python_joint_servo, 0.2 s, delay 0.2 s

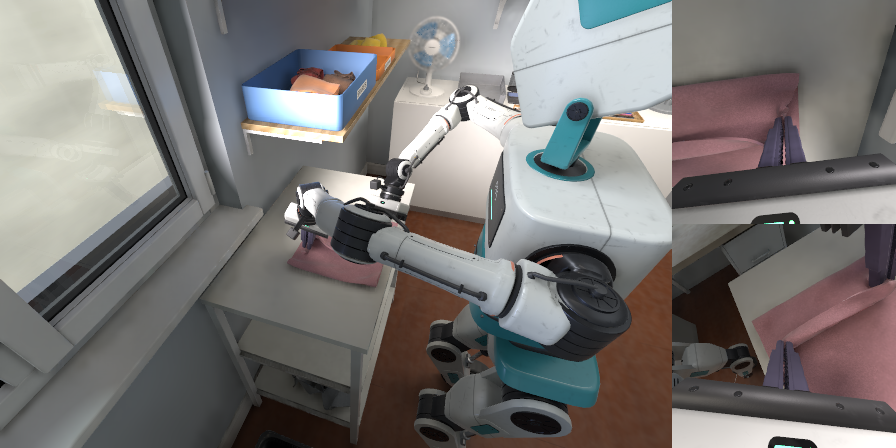R joints 88 59 -115 118 -81 31 -5, 397 -102 819, 10 63 -77, 79 -52 -32, 3. L joints 95 -5 -124 54 -65 47 144, 600 -76 818, 22 -24 -94, 97 4 22, 5. Torso joints 332. Base. Camera 254 578 1545, 27 -70 -66, -94 -34 -2
right.servo_j([1.528, 1.026, -2.003, 2.052, -1.415, 0.547, -0.080])
right.gripper.move(0.003)
left.servo_j([1.666, -0.094, -2.166, 0.942, -1.143, 0.821, 2.510])
left.gripper.move(0.005)
torso.move(0.332)
base.move(0.000, 0.000, 0.000)

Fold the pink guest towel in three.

right.servo_j([1.648, 0.969, -2.001, 2.164, -1.635, 0.607, 0.284])
right.gripper.move(0.001)
left.servo_j([1.727, -0.025, -2.140, 1.047, -1.170, 0.826, 2.341])
left.gripper.move(0.004)
